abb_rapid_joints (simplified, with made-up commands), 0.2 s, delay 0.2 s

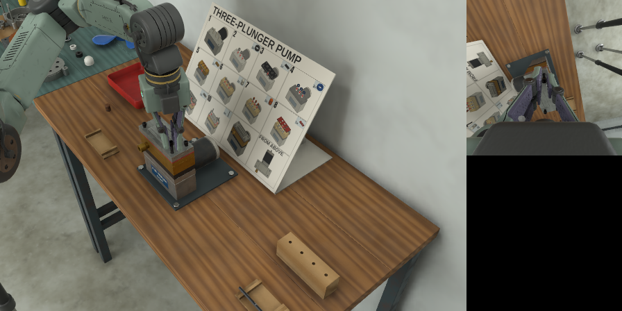R joints -46 105 65 124 -118 -101 21, 551 -121 184, 0 0 -100, -96 27 0, 9. Torso joints 617. Base. Camera 246 -791 826, 41 60 -69, 82 -57 -1
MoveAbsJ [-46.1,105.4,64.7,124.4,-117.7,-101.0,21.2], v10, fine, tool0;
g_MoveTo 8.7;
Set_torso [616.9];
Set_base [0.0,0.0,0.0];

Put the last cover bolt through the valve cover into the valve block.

MoveAbsJ [-46.2,104.0,66.4,126.0,-115.7,-99.8,20.8], v40, fine, tool0;
g_MoveTo 6.3;
